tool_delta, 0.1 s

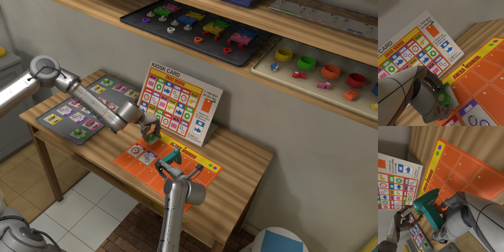R -16 934 777, -73 -4 68, 28 89 36, 45, tips 14 25 137, 29 108 136, 8 64 128, -15 64 127. L -87 982 982, 0 100 -1, -66 -1 -75, 41, tips 14 -21 134, 25 -79 136, 7 -79 135, -11 -47 60. Base. Camera 1063, 6 68 74, 100 -9 0

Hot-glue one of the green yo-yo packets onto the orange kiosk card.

R500499500500500500485t508542487i500500500m497485492r503486493 L530483528501500488485t501485497i499508499m500507498r500500500 B500500500
